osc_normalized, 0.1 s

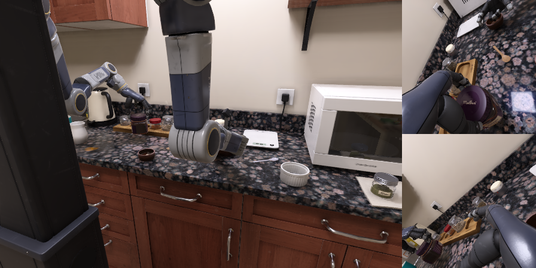R 495 -69 118, 9 99 -9, 100 -9 0, 96, tips 15 -12 123, 24 105 124, 6 106 125, -10 40 66, -21 39 59. L 531 248 130, 1 -1 -100, -53 85 -1, 68, tips 14 -8 124, 24 -90 125, 6 -90 125, -10 -43 55, -22 -42 51. Base. Camera -318 -388 409, 88 32 -35, 34 -94 -1

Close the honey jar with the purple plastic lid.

[0.000, 0.000, 0.000, 0.000, 0.000, 0.000, -1.00, 0.000, 0.000, 0.000, 0.000, 0.000, 0.000, 0.000, 0.000, 0.000, 0.000, 0.000, 0.000, 0.000, 0.000, 0.000, 0.001, -0.091, 0.027, -0.009, -0.006, 0.171, -0.11, 0.007, 0.005, -0.001, 0.000, 0.000, 0.000, 0.000, 0.000, 0.000, 0.000, 0.000, 0.000, 0.000, 0.000, 0.000, 0.000, 0.000, 0.000]
